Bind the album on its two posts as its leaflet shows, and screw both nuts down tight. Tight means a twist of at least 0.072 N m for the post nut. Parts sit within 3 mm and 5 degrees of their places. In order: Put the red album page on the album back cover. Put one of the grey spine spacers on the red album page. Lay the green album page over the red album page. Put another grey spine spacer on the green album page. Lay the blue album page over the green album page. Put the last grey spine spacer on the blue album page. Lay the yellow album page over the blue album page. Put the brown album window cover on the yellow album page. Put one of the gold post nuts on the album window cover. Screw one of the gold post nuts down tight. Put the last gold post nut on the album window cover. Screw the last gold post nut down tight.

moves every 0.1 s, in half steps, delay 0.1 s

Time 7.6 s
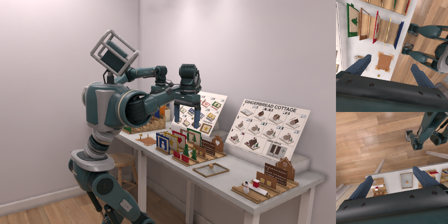C512 R518572529500600500438500579110e529539601 L488579667500600500425500434110e433534717

L496506511500464500500
L496506511500464500500e485490503
L495506515500462500500
L496504518500462500500
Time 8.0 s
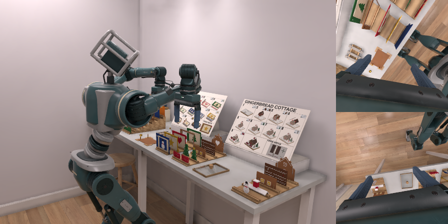C512 R518572529500600500438500579110e529539601 L487581670500600500446500416110e430533718

L495506515500464500500
L493508513500464500500
L493508513500462500500
L495506515500462500500
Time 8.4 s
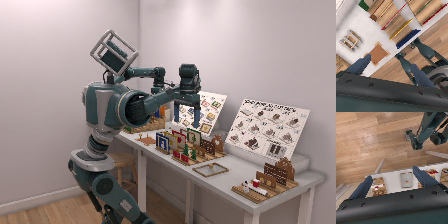C512 R518572529500600500438500579110e529539601 L486582673500600500473500404110e427532720

L495506515500464500500
L493506513500464500500
L493506513500462500500
L495504513500462500500
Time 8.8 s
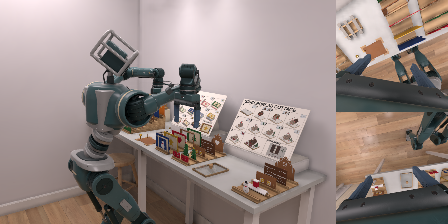C512 R518572529500600500438500579110e529539601 L485584676500600500501500400110e424532721

L497506514500462500500
L495506513500464500500
L495506513500464500500e487490501
L495506513500462500500
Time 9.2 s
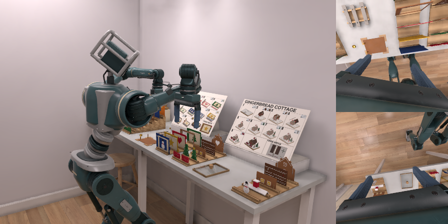C512 R518572529500600500438500579110e529539601 L484585679500600500529500404110e422531722

L495506513500462500500
L495506513500464500500
L495506513500464500500
L495506515500462500500
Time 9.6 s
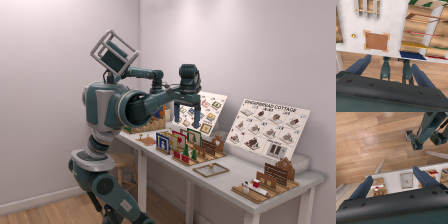C512 R518572529500600500438500579110e529539601 L483586682500600500555500416110e419530723

L495504515500462500500
L497504514500462500500
L497506512500464500500
L497508514500464500500
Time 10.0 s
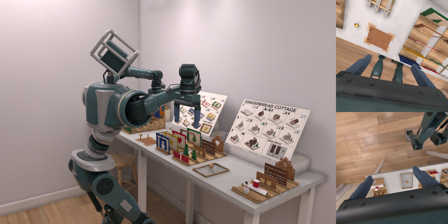C512 R518572529500600500438500579110e529539601 L482587685500600500577500436110e417530723

L495508515500462502500
L495506515500462502500
L495506513500464500500e488490497
L495506513502464500500e488490497
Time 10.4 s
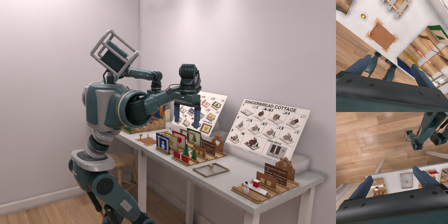C512 R518572529500600500438500579110e529539601 L481589688500600500592500460110e414529723

L493506513502462500500
L493508513500462500500
L495508513500464500500
L495506513500462500500
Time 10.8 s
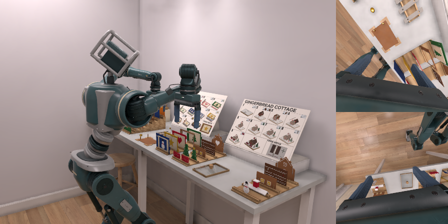C512 R518572529500600500438500579110e529539601 L480591691500600500599500488110e412529724

L495504515500462500500
L494506517500464500500
L495506515500464500500
L495506513500464500500
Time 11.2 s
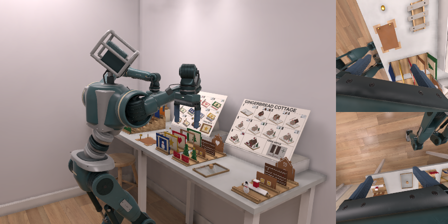C512 R518572529500600500438500579110e529539601 L479592695500600500599500516110e410529724

L496504511500468500500
L496502511500474500500
L498502510500480500500
L499502506500486500500
